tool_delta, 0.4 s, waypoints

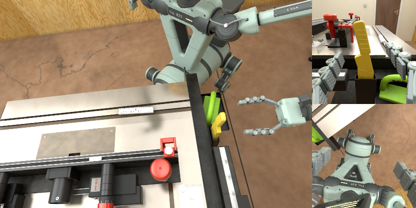R -153 344 569, 0 100 0, -74 0 67, 116. L 217 602 288, -100 0 -5, -5 -21 98, 83. Camera 723, -10 86 51, 99 12 0

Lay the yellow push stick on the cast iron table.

R500500500 L500500513500500500491
